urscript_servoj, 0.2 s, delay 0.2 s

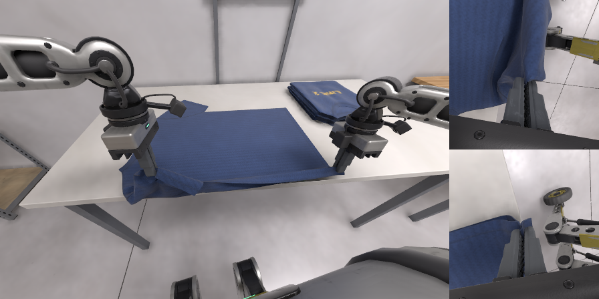R joints 111 90 -116 114 -85 95 -56, 297 -412 54, -21 3 -98, -96 16 21, 4. L joints 111 30 -104 109 -65 86 -25, 357 91 131, -17 3 -98, -97 16 18, 3. Torso joints 330. Base. Head -14 46. Camera 118 -20 404, 68 -17 -72, -25 -97 0
servoj([1.9411, 1.5680, -2.0308, 1.9949, -1.4887, 1.6656, -0.9731]) # right
rq_move(246) # right
servoj([1.9342, 0.5302, -1.8167, 1.9003, -1.1310, 1.4964, -0.4423]) # left
rq_move(247) # left
set_torso([0.330])
set_base([0.000, 0.000, 0.0000])
set_head([-0.2479, 0.7995])

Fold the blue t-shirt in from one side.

servoj([1.9266, 1.4941, -2.0314, 1.9054, -1.4382, 1.6798, -0.9972]) # right
rq_move(252) # right
servoj([1.9212, 0.4866, -1.8067, 1.7758, -1.1131, 1.5424, -0.5123]) # left
rq_move(252) # left
set_head([-0.2475, 0.7972])
